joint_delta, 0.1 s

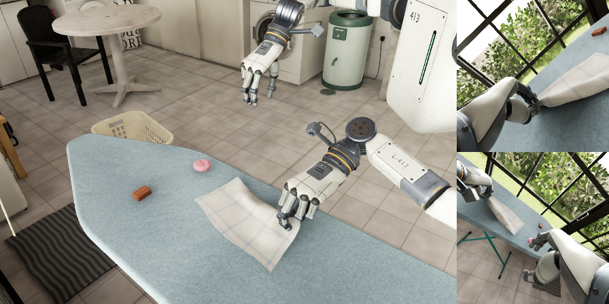R joints 81 70 -84 130 70 -51 25, 400 -129 1040, 6 5 -100, 76 64 8, 51, tips 15 14 124, 24 80 126, 7 80 125, -10 40 66, -22 39 60. L joints 11 40 -54 130 -29 -101 82, 389 200 925, 33 23 -92, -79 -47 -40, 0, tips 16 -42 122, 23 -57 125, 6 -56 124, -10 -43 56, -22 -42 51. Torso joints 642. Camera 516 680 1440, -2 -82 -57, -100 6 -5

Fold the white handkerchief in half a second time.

R500500500500500500500501t500500500i500500500m500499500r500500500l501500499 L505516456498426527485501t500492496i499507498m500505498r500500500l500500500
